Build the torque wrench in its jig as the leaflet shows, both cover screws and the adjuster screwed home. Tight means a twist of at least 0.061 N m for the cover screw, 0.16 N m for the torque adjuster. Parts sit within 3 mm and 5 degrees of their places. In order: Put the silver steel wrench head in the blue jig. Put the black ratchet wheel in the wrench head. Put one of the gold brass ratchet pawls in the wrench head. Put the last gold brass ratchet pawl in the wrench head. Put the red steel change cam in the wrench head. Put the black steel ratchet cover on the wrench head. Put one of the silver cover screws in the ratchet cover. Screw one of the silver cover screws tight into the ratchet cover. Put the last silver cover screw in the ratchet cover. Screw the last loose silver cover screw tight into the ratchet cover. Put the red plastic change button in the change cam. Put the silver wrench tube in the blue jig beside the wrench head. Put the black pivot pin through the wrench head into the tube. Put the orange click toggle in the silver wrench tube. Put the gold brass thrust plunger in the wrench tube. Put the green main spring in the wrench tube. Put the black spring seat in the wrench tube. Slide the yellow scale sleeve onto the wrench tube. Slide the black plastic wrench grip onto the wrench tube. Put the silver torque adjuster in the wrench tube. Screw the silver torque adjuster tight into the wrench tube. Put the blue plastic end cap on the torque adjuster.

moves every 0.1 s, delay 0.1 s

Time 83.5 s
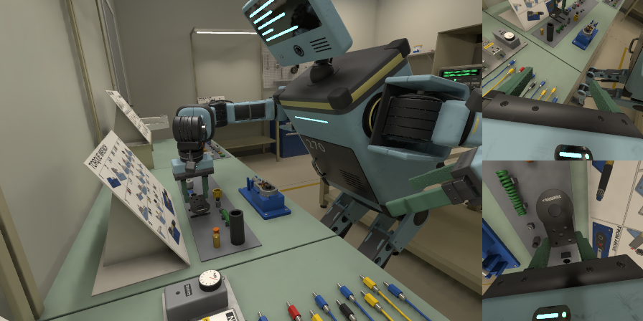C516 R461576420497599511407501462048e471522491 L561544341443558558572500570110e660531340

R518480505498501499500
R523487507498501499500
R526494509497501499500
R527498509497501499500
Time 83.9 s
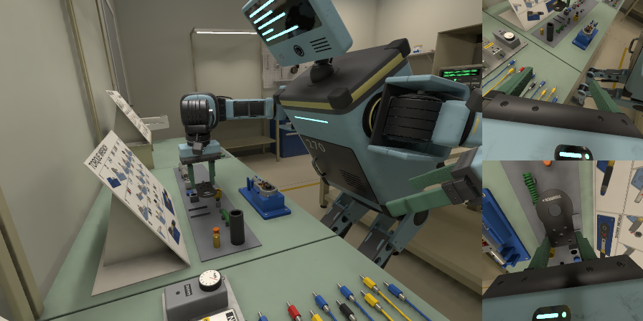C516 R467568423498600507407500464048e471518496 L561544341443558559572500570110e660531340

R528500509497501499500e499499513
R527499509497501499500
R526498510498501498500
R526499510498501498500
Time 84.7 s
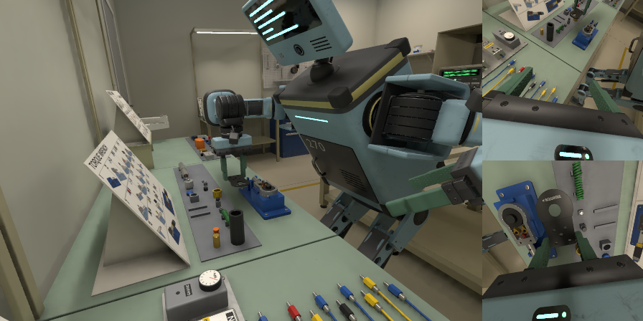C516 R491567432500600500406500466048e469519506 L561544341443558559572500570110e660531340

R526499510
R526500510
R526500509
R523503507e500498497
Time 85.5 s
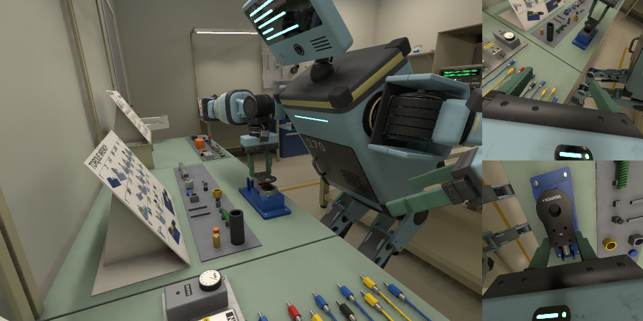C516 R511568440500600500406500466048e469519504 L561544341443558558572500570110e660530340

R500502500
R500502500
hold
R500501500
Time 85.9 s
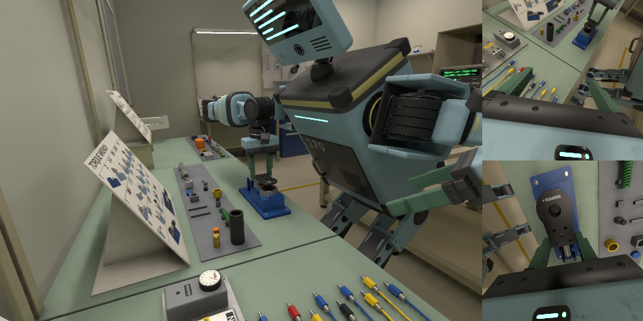C516 R511570440500600500406500466048e469520504 L561544341443558558572500570110e660530340

hold
hold
hold
R500501499
hold
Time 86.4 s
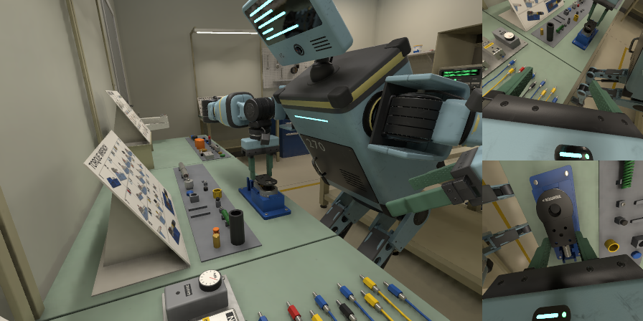C516 R511570440500600500406500466048e469520504 L561544341443558558572500570110e660530340

R501502499
R501502499
hold
R500501500
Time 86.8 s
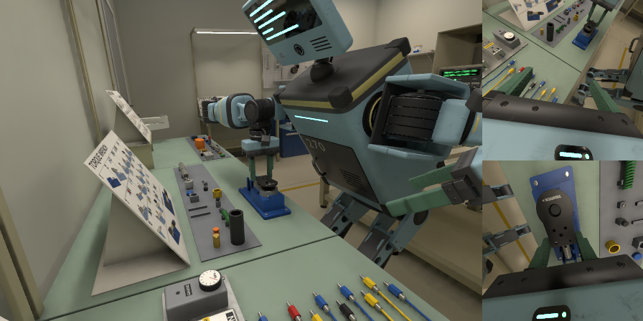C516 R511571439500600500406500466048e469521504 L561544341443558558572500570110e660530340

R500502500
R500503500
R500503499
R500502499
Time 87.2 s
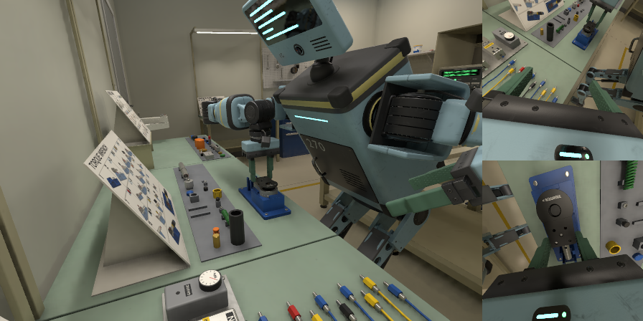C516 R511572439500600500406500466048e469521504 L561544341443558558572500570110e660530340

R500502500
hold
hold
hold
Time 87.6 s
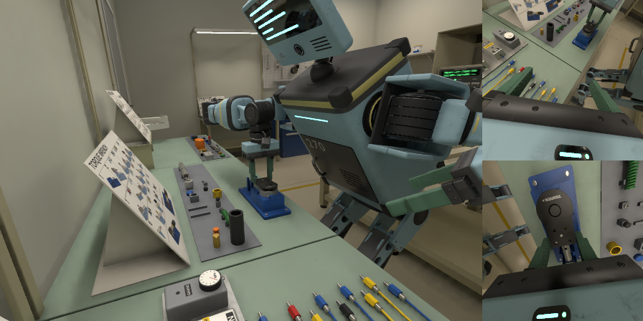C516 R511573439500600500406500466048e469522504 L561544341443558558572500570110e660530340

R500500500
hold
R500501500
hold
R500501500
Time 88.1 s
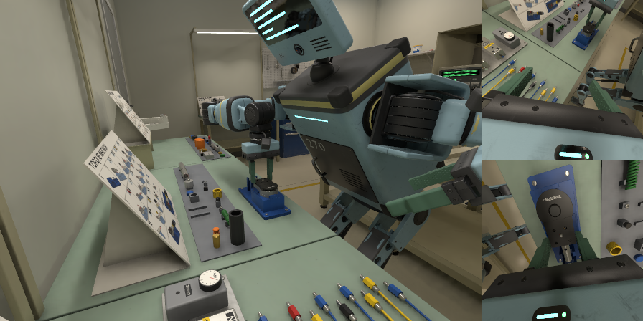C516 R511574439500600500406500466048e469522504 L561544341443558558572500570110e660530340

hold
R500501500
R500502500
R500503500
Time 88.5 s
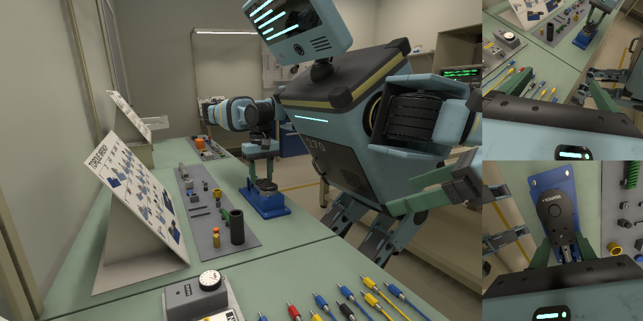C516 R511574439500600500406500466048e469523504 L561544341443558558572500570110e660530340

R500503500
hold
R500503500
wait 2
R500502500
R500502500500500501514
R500502500500500501506
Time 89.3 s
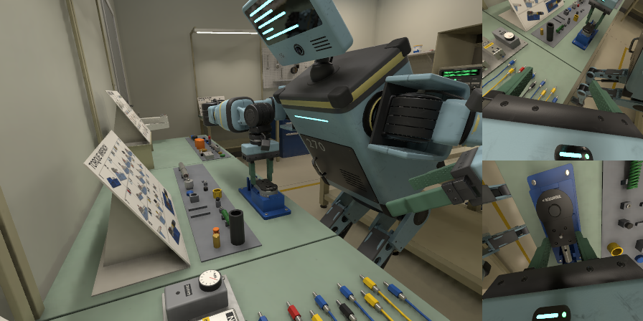C516 R511574439500600500406500466048e469523504 L561544341443558558572500570110e660530340

hold
hold
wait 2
R500499500
R500497500
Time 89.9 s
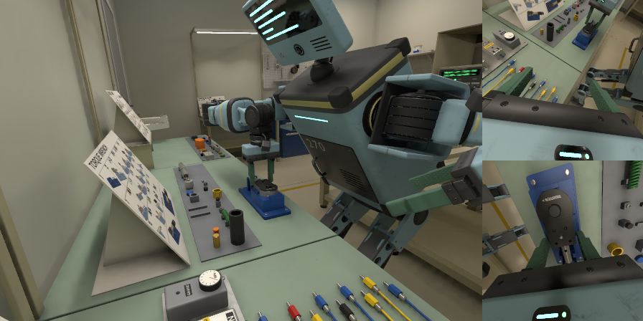C516 R511575439499600500406500466054e469523504 L561544341443558558572500570110e660530340

R500494500
R500493500
R500494500
R500494500
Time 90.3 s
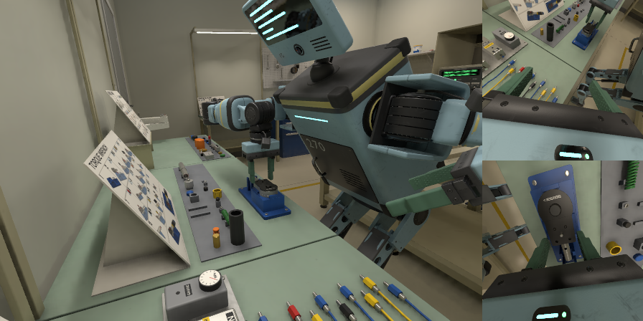C516 R511573439499600500406499466054e469522504 L561544341443558558572500570110e660530340

R500494500
hold
hold
hold
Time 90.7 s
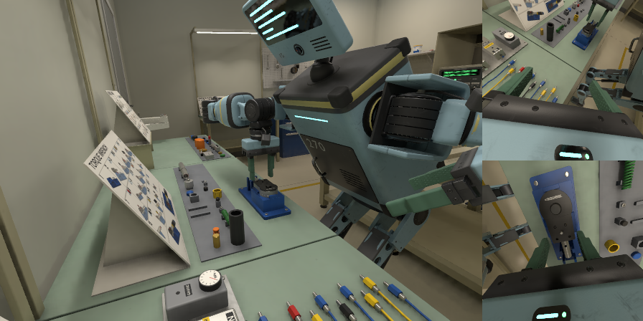C516 R511571439499600500406499466054e469521504 L561544341443558558572500570110e660530340

R499499500500498500500
R498499499500496500500
R495497497500492500500
R493496496500489500500
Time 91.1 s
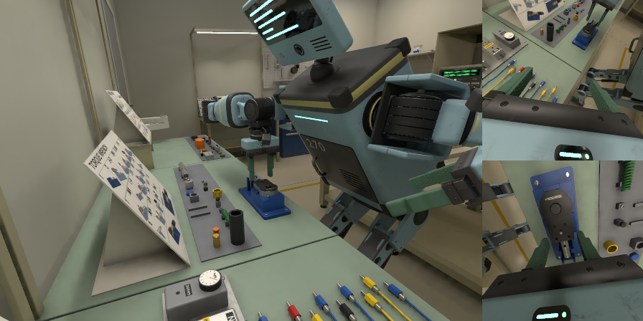C516 R511570439499600500407499463054e469521504 L561544341443558558572500570110e660530340

R492496496500486500500
R491497496500484500500
R490497495500483500500
R490498495500483500496
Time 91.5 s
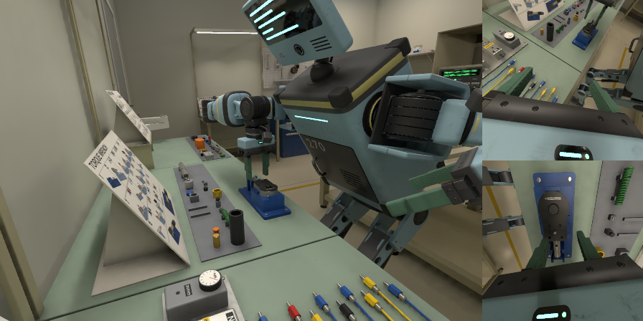C516 R507569437499600500417500445054e469520504 L561544341443558558572500570110e660530340

R490499495500483500500
R489499495500483500497
R489499494500483500500e500497500
R490499494500483500497
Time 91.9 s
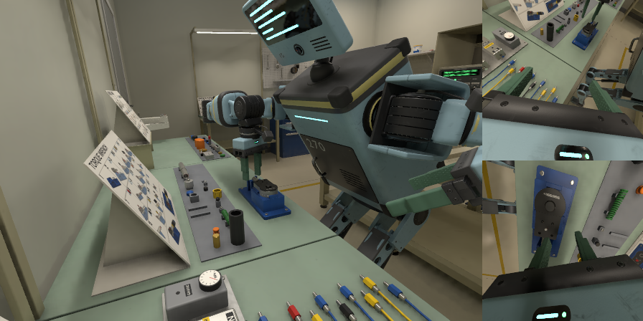C516 R503568435500600500434500425047e469521504 L561544341443558558572500570110e660530340

R490500495500483500500
R490501495500483500497
R490500495500483500500
R490499494500483500496
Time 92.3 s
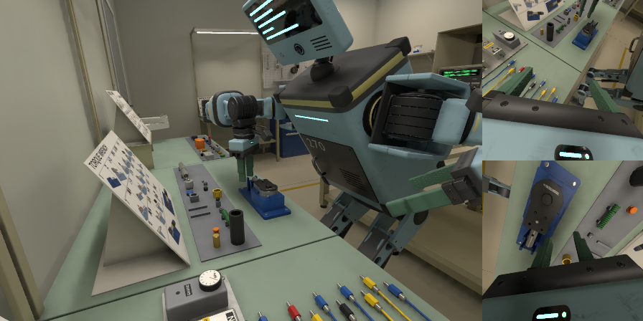C516 R499568432500600500457500410041e470520503 L561544341443558559572500570110e661530340

R490499494500483500500
R490500495499483500497
R490500495499484500500
R490500495500484500497
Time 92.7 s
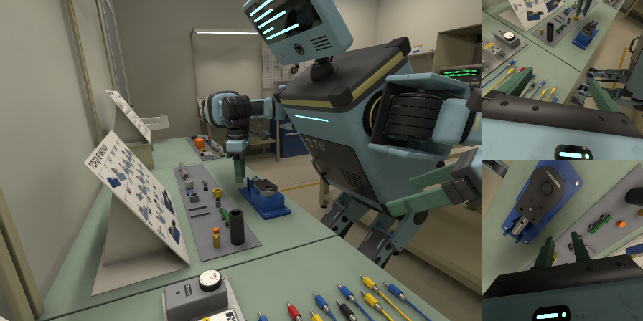C516 R494568429500600500482500402034e470521503 L561544341443558558572500570110e661530340

R490500495500483500500
R489500495500483501497
R489500495500483501500
R489500495500483500496
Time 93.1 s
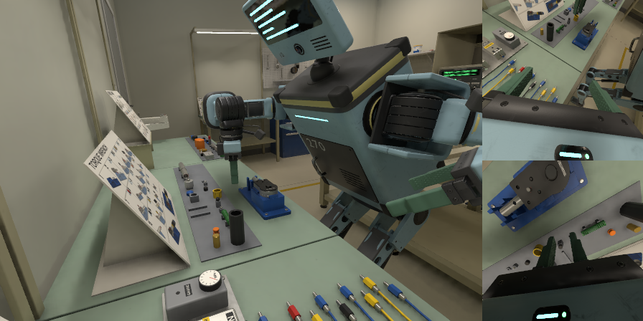C516 R490568427500600500508500400028e470521502 L561544341443558558572500570110e661530340

R490500494500483500500
R490501494500483500497
R490502495500483500500
R491502495500483500497
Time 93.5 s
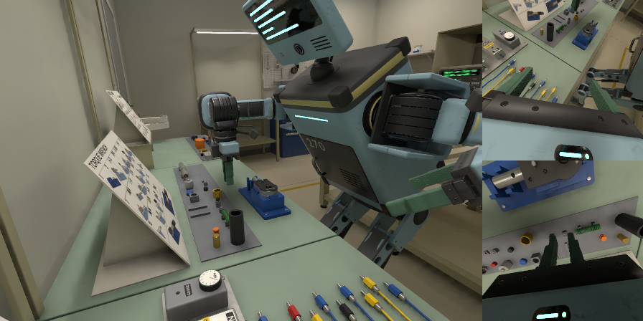C516 R485568424500600500534500406021e470521500 L561544341443558558572500570110e661530340

R491503496500483500500
R491505497500484500497
R491507497500484500500
R493509498500483500500
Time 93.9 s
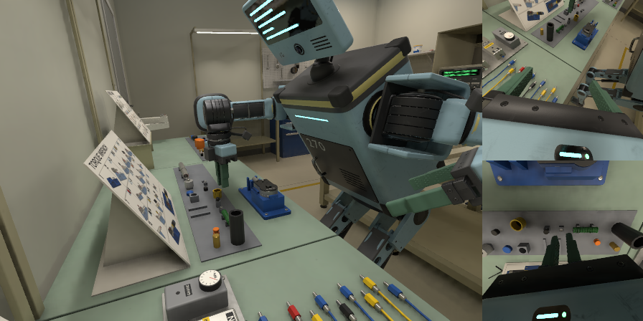C516 R481569423501600500557500418015e470522499 L561544341443558558572500570110e661530340

R495510498500483500500
R496510499500483501500
R497511499500483501500
R498512500500484500503
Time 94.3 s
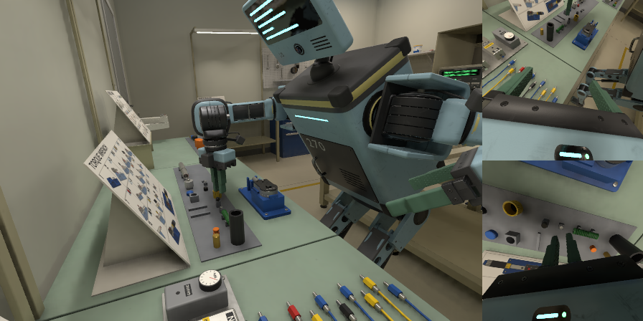C516 R478574422500600500576500435015e470524498 L561544341443558558572500570110e661530340

R499512500500487500500
R500511500500491500500
R500510500500495500496
R500509500
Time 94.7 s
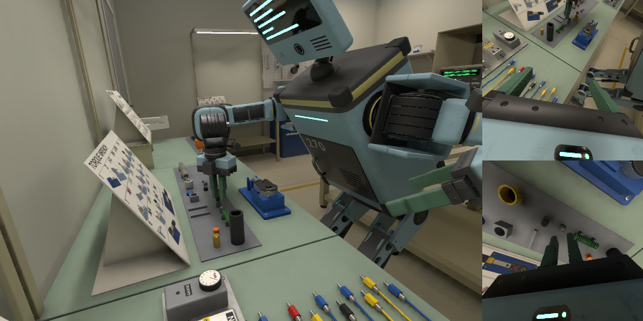C516 R478579421500600500588500452018e470527498 L561544341443558558572500570110e661530340

R500506500
R500504500
R500503500
R500502500
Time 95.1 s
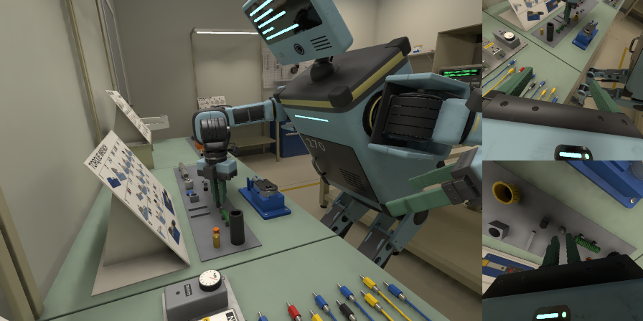C516 R478582421500600500588500453014e471528498 L561544341443558558572500570110e661530340

R500502500
R501503500
R501504500
R500503500
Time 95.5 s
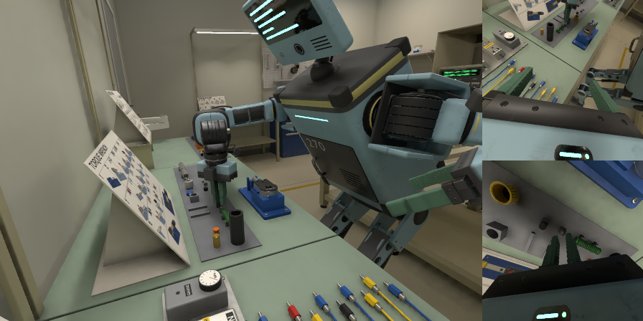C516 R478583421500600500588500453014e471529498 L561544341443558558572500570110e661530340

R500502500
hold
hold
hold
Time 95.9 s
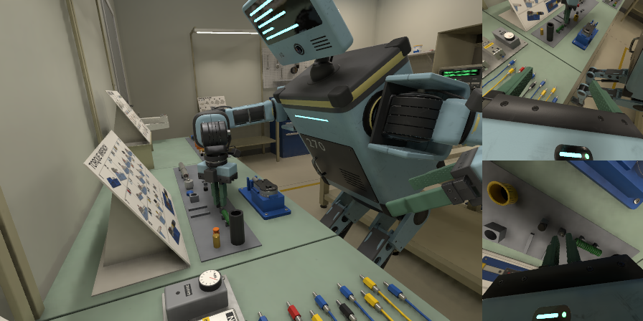C516 R478584421500600500588500453014e471530498 L561544341443558558572500570110e661530340

R500506500499500500486
R499512499
R499509499
hold
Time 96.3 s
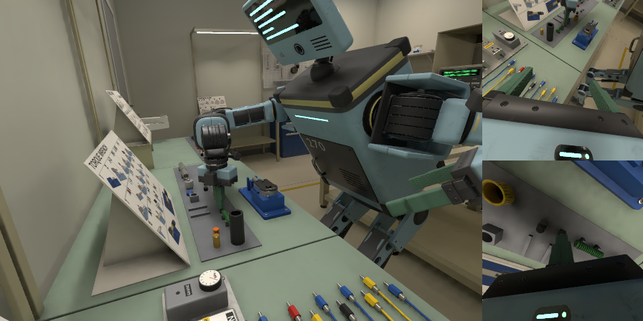C516 R478586421500600499588500453000e471531499 L561544341443558558572500570110e661530340

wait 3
R500501500
R500499500
R500497500
R500496500500500500514
hold
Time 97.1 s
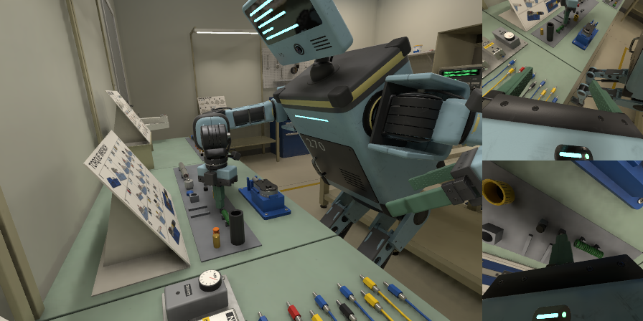C516 R478586421500600500588500453000e471531498 L561544341443558558572500570110e661530340

R500499500
hold
hold
hold
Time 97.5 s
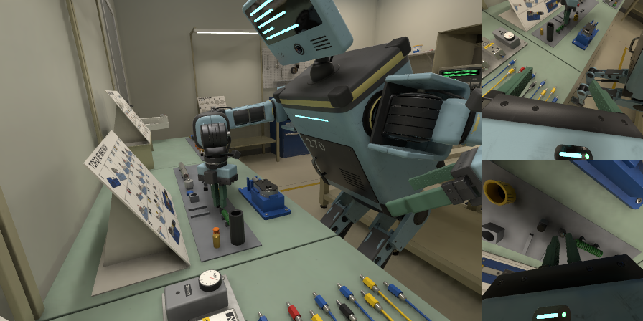C516 R478585421500600500588500453014e471530498 L561544341443558558572500570110e661530340

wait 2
R500501500
R500503500
R500504500
R500503500
R500503500
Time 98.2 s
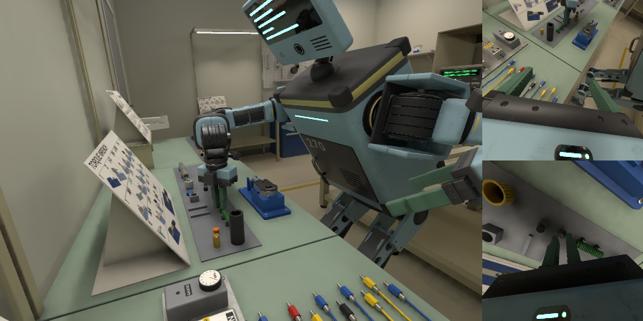C516 R478586421500600500588500453014e471531498 L561544341443558558572500570110e661530340

R500503500
R500502500
hold
R500500500500500500486
hold
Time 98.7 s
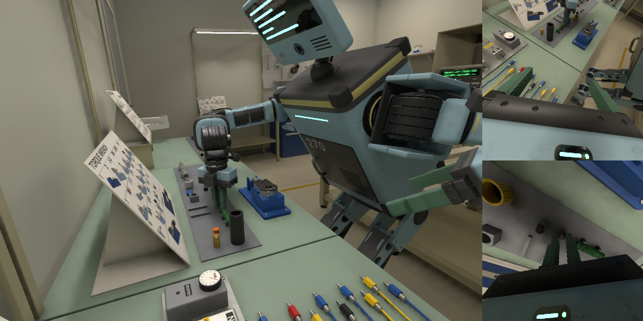C516 R478587421500600500588500453014e471531498 L561544341443558558572500570110e661530340

hold
hold
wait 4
R500498500
R500496500
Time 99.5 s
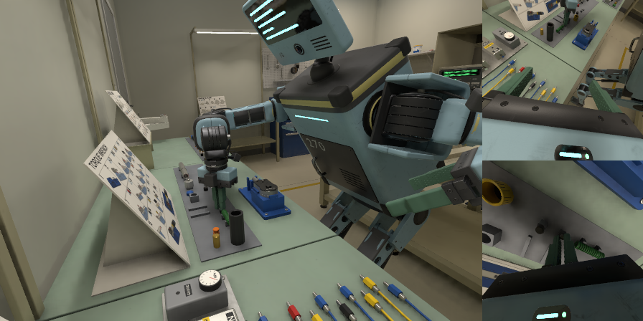C516 R478587421500600500588500453007e471531498 L561544341443558558572500570110e661530340

R500493500
R500491500
R499489500
R499487500
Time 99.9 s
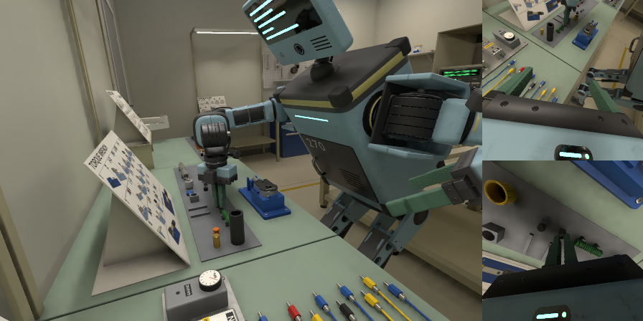C516 R478584421500600500588500453007e471530498 L561544341443558558572500570110e661530340

R500488500
R500490500
R500487499
R502481500
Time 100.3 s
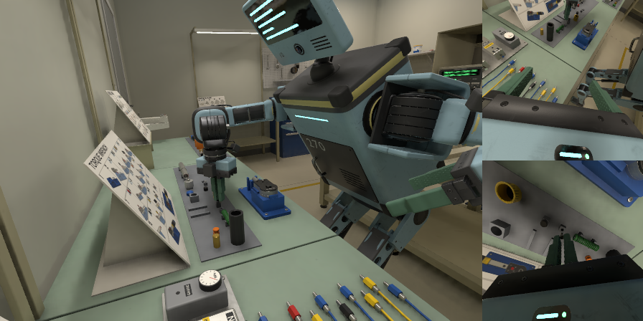C516 R478579421500600500588500453007e470527498 L561544341443558558572500570110e661530340

R506476502e499484501
R510476506
R516481510
R521487513
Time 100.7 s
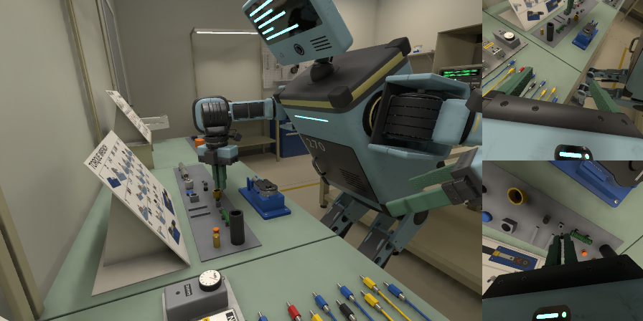C516 R480570422500600499588500453007e470522499 L561544341443558558572500570110e661530340

R523491515
R524493516
R525494516
R525495515
